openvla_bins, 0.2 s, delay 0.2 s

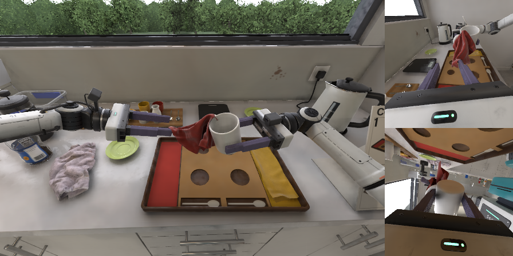R 91 29 435, -97 21 -9, 20 65 -73, 76. L -83 -9 491, 94 8 33, 21 61 -76, 60. Base. Head -3 39. Camera 465, 0 -78 -63

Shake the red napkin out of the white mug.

128 128 128 128 128 128 130 124 128 127 128 128 128 120 128 128 128 128 128
